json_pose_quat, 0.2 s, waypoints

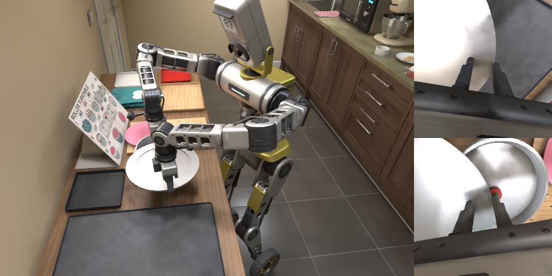R 416 -128 160, 0 0 -100, -35 -94 0, 33. L 495 94 160, 0 1 -100, 36 93 1, 32. Base. Camera 843 766 921, -48 -64 -60, -80 60 0
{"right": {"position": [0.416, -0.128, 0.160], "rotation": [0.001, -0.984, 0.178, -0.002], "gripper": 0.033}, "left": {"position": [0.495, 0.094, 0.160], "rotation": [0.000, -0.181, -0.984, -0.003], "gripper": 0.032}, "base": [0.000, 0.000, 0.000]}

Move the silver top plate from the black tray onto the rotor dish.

{"right": {"position": [0.404, -0.151, 0.161], "rotation": [-0.002, -0.985, 0.175, 0.001], "gripper": 0.000}, "left": {"position": [0.485, 0.069, 0.161], "rotation": [-0.002, -0.175, -0.985, -0.001], "gripper": 0.000}, "base": [0.000, 0.000, 0.001]}
